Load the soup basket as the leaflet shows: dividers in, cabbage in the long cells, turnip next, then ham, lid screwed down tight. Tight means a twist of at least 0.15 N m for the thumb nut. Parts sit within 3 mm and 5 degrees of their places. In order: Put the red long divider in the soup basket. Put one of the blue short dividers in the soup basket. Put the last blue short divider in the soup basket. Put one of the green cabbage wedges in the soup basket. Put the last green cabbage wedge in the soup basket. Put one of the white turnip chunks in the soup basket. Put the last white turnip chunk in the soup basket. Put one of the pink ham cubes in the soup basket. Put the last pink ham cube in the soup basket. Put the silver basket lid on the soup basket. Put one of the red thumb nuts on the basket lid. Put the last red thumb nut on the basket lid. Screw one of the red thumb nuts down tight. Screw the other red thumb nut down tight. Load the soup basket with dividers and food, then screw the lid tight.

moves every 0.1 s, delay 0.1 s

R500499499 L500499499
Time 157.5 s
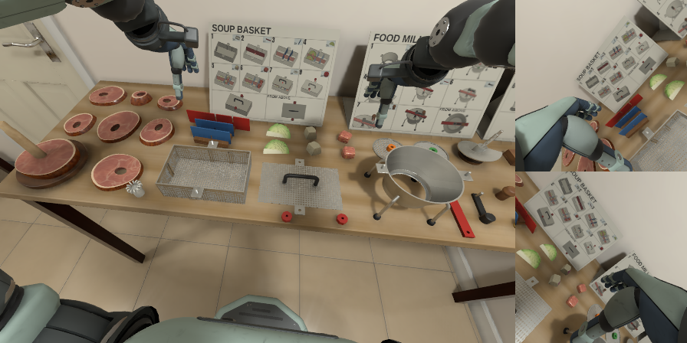C554 R559573344500600500511501599080t513490603i518589604m503589605r489590602e559503249 L461564354500600499489499401080t513510603i518411604m503411605r489410602e421511270 E507554

B502496498
B507485493
B514472487
B519460482
R509503501 B523452479
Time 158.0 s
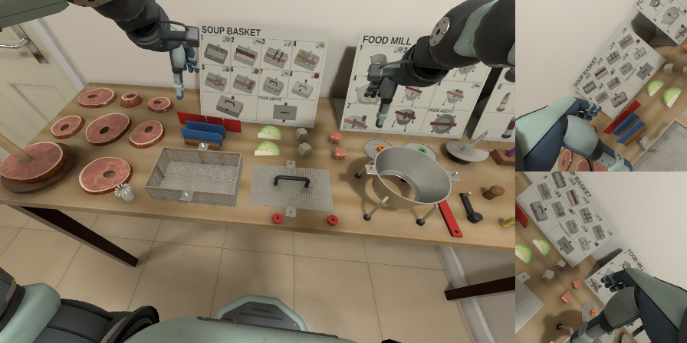C554 R560572344500600500511500599080t513490603i518589604m503589605r489590602e560504250 L462564355501600500489500401080t513510603i518411604m503411605r489410602e422511270 E507554

B524448477
B523450477
B520457481
B515468486
B508482491
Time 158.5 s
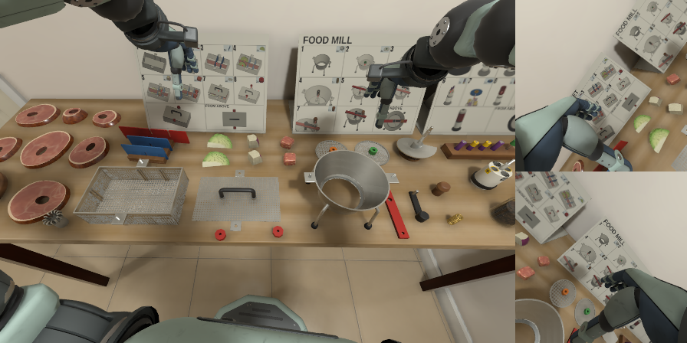C554 R559573343499600499511501599080t513490603i518589604m503589605r489590602e555503248 L461564354499600499489499401080t513510603i518411604m503411605r489410602e417511268 E506554

hold
hold
L496500498
hold
hold
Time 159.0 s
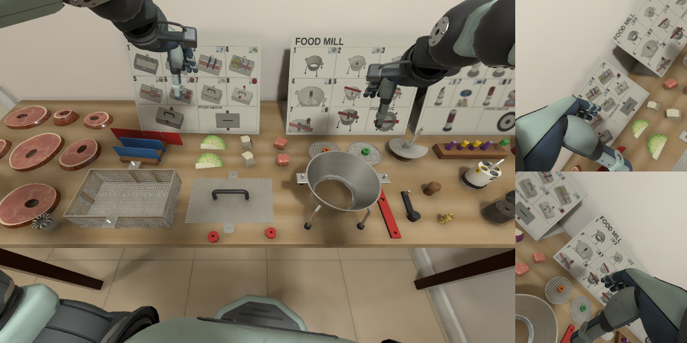C554 R559572343500600500511500599080t513490603i518589604m503589605r489590602e560503249 L461564354500600499489499401080t513510603i518411604m503411605r489410602e422511270 E507554

hold
hold
hold
hold
hold
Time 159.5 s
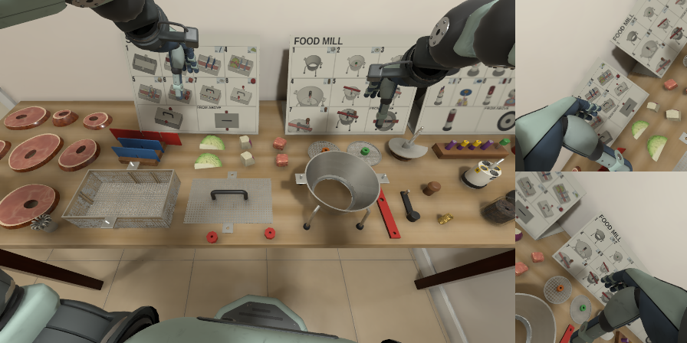C554 R559573343500600499511501599080t513490603i518589604m503589605r489590602e559503249 L461564354500600499489499401080t513510603i518411604m503411605r489410602e421511270 E506554

E507500
E530499
E562497
E590496
E602495
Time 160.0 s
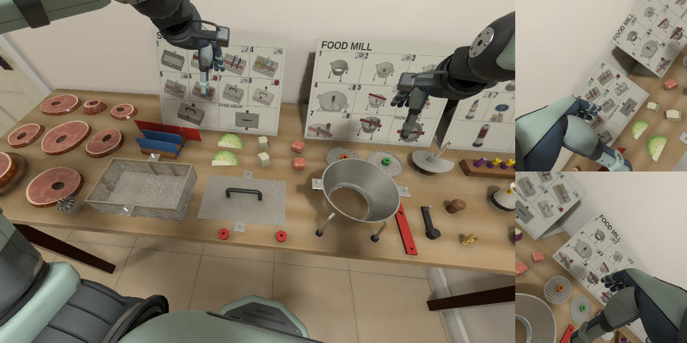C554 R576573333500600499526501597080t513490603i518589604m503589605r489590602e561504240 L480564358500600499474499403080t513510603i518411604m503411605r489410602e428511281 E515553

E593496
E564497
hold
hold
hold
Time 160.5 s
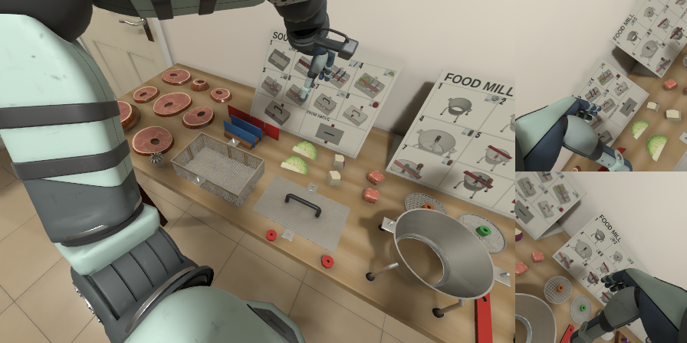C553 R608573296499600500560501580080t513490603i518589604m503589605r489590602e560504215 L529565356500600499440499420080t513510603i518411604m503411605r489410602e452512304 E537552

hold
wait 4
Li501500500r500513501
Li502500500m501500500r500537494
Lm502500500r502552471
Lr502539456
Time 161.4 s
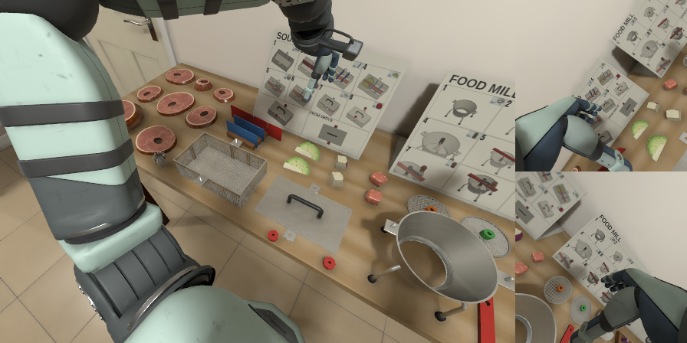C553 R609573296499600500561501579080t513490603i518589604m503589605r489590602e560504215 L530565355500600499439499421080t513510603i519411604m504411605r489427603e453512304 E538552

Lr502518465
Lr501503484
Lr500501494
R500499498 L499500499t500499500i500504501m500501500r500499496
R507500489e511501491 L494507506t500496501i500507501m500504500
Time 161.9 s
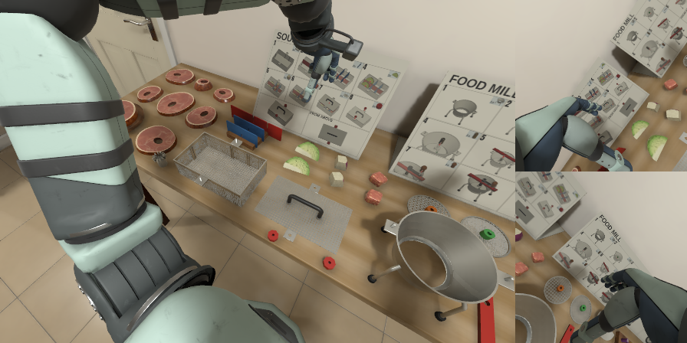C553 R609573296499600500561501579080t513490603i518589604m503589605r489590602e560504215 L530565355500600499439499421080t513511603i520411604m505411605r492467558e453512304 E538552

R517500476e533506471 L487515516t500493501i500510501m500508500
R524500467e550514458 L482523525t500491501i500510500m500510500
R527501464e552521456 L479528530t500489500i500510500m500511500
R524500467e543523463 L478531532t500489500i500510500m500511500
R519500472e533522471 L477531534t500489500i500510500m500511500
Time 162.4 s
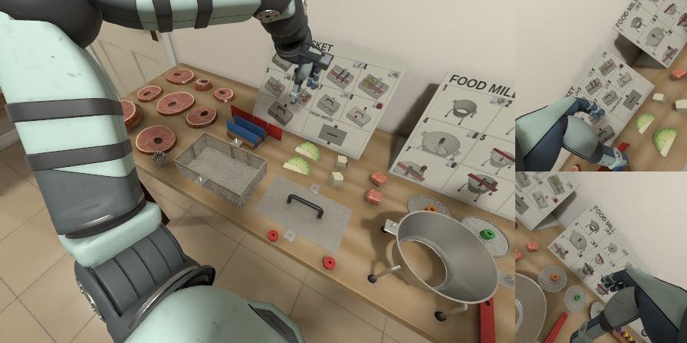C553 R618573284499600500561500579080t513490603i518589604m503589605r489590602e577509199 L523574365499600499439499421063t513500605i520425605m505422605r492466556e448516311 E538552

R511499483e519515484 L476531534t500489500i500511500m500511500
R503499493 L475532533t500489500i500511500m500511500
R499499499 L476532532t500489500i500505500m500511500
L477532532501499500500t500491500i500505500m500505500
L478532533t500497500m500504500
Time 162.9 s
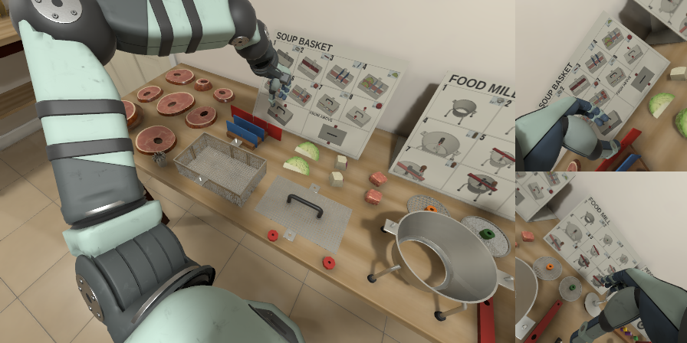C553 R624574276499600500561500579080t513490603i518589604m503589605r489590602e586516190 L511591383499600499439499421030t513483605i520441606m505439605r492466556e443526320 E538552

L479531533i500502500m500501500
L480531531t501490497i500506498m500507498r500500498
L482532528t500498500i500501500m500501500r500501500
L486531519t500494499i500503499m500503499r500500499
L492528509t499503501i500498501m500498501r500500501
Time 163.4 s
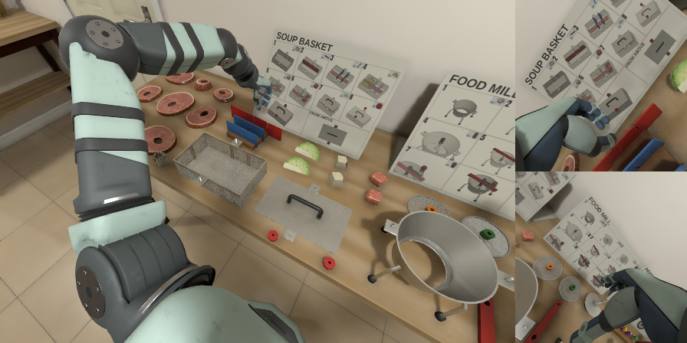C553 R624574276499600500561501579080t513490603i518589604m503589605r489590602e586515190 L500609401499600500440499420015t513474603i520446605m505446604r492466555e443538328 E538552

L497517502
L499506500
Li500499500
hold
hold
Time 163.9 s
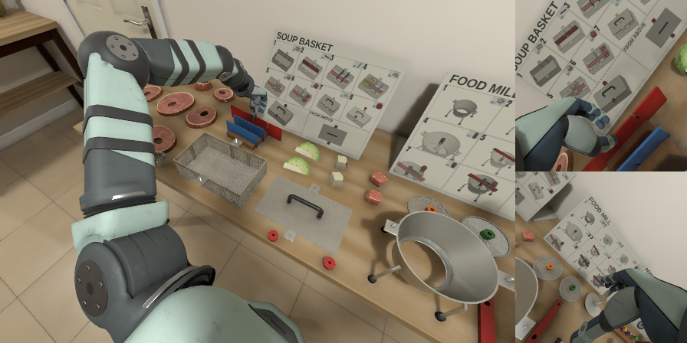C553 R624574276499600500561501579080t513490603i518589604m503589605r489590602e586515190 L498617404499600500440500420020t512477604i520444606m505444605r492466556e444542331 E538552

hold
hold
R500499498 L500498497
hold
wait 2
L499507500
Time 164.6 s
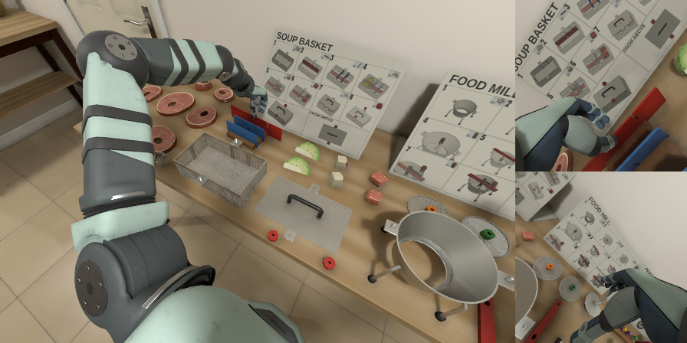C553 R624573276499600500561501579080t513490603i518589604m503589605r489590602e586515190 L498617403499600500440500420020t512477604i520444605m505444605r492466556e443542331 E538552

L498515501
L497519500
L499516499
L499509498
L500502498
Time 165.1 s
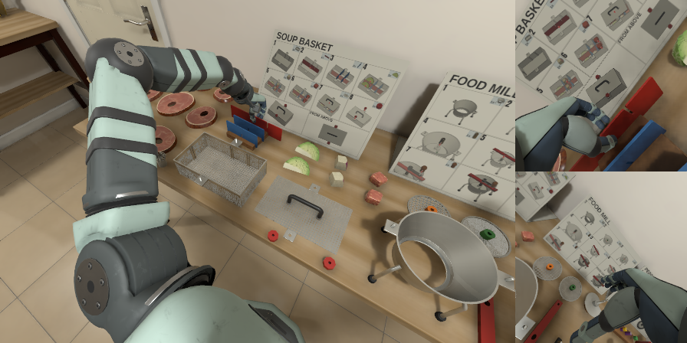C553 R624573276499600500561501579080t513490603i518589604m503589605r489590602e586515190 L497624404499600500440499420020t512477604i520444605m505444605r492466556e444545332 E538552

hold
hold
Lt500498500i500502500m500502500
Lt500495500i500505500m500505500
Li500505500m500505500
Lt500496500i500506500m500505500
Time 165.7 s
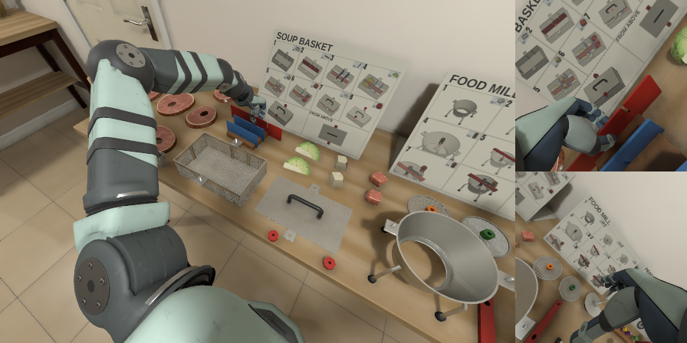C553 R624573276499600500561501579080t513490603i518589604m503589605r489590602e586515190 L497625404499600500440500420014t513474604i520447606m505447605r492466556e444546332 E538552

Lt500496500i500506500m500505500
Lt500496500i500506500m500505500
Lt500496500i500506500m500506500
Lt500496500i500505500m500506500
Lt500495500
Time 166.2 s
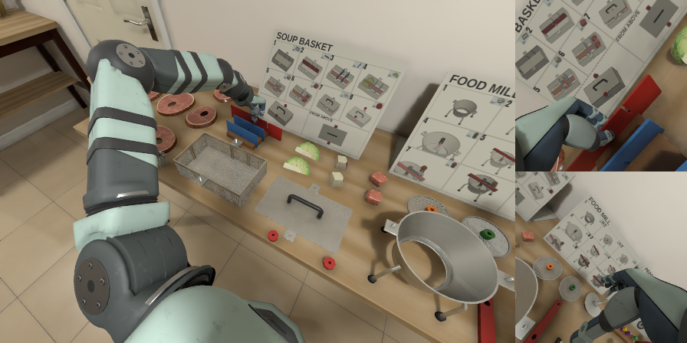C553 R624573276499600500561501579080t513490603i518589604m503589605r489590602e586515190 L497625404499600500440500420001t513469605i520455606m505455606r492466556e444546332 E538552

Lt500496499i499503499m500501499
Lt501491496i499504498m500502497r500500498
Lt501487495i499506498m500504497
Li499505498r500500497
L500499499e507496500
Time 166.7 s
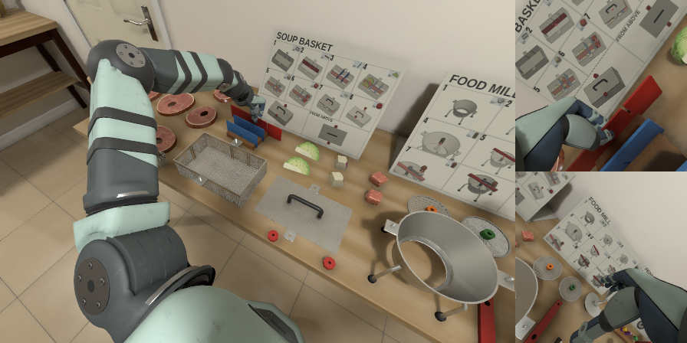C553 R624573276499600500561501579080t513490603i518589604m503589605r489590602e586515190 L497625404499600500440500420000t513468605i520458606m506457605r492466554e444546332 E538552

Lr500500498e515489498
Lt501489496m499503498r500500498e521486497
Le523487496
Lr500500498e524489496
Le525491497
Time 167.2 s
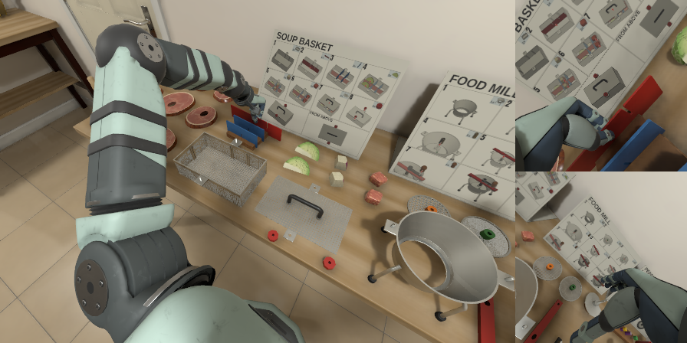C553 R624573276499600500561501579080t513490603i518589604m503589605r489590602e586515190 L498625404499600500440500420000t512469605i520458605m505457604r492466551e451540331 E538552

Lt502488495i499503498r500499498e527493497
Le528496498
Le528499498
Lm500502499r500499498e528501498
L499499499e528504498
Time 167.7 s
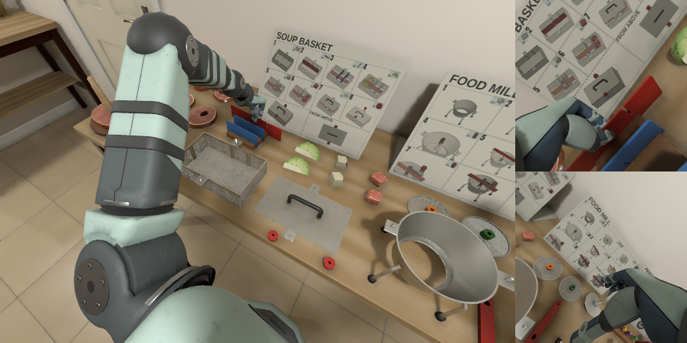C553 R624573276499600500561501579080t513490603i518589604m503589605r489590602e586515190 L497625404499600500440499420000t513469604i520458605m505457604r492465549e465536329 E538552

Le528506498
Le528509499
Le527512499
Le525514499
Le524516500
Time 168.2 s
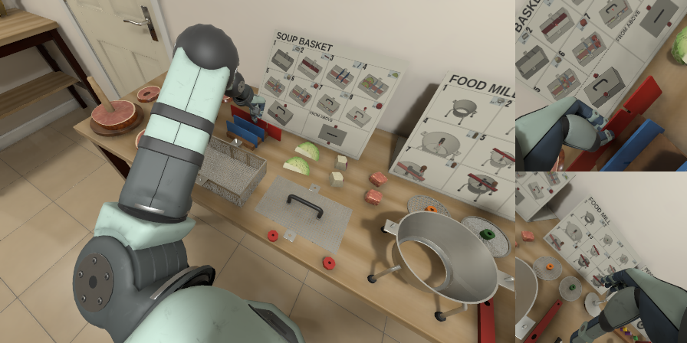C553 R624573276499600500561501579080t513490603i518589604m503589605r489590602e586515190 L497625404499600500440500420000t513469604i520458605m505457604r492464547e479539327 E538552

L499495499e519513499
L499486498e509502497
L499475498e500491495
L498464499e495484493
L497460497e494482492
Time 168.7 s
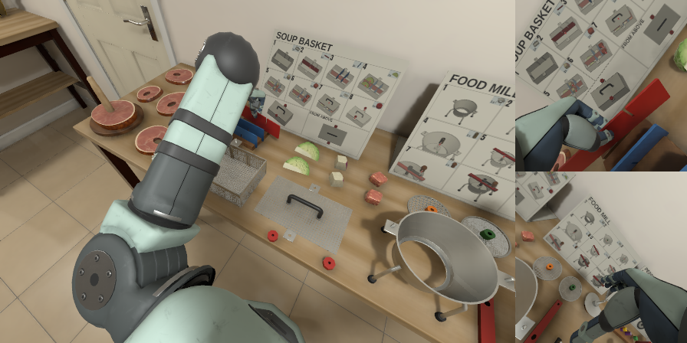C553 R624573276499600500561501579080t513490603i518589604m503589605r489590602e586515190 L497618403499600500440500420000t512469604i520459605m505456605r492464547e487540325 E538552

L495458493e495479489
L491464484500499500500
L485479470500498499500
L480491458500497499500
L477496454501497500500
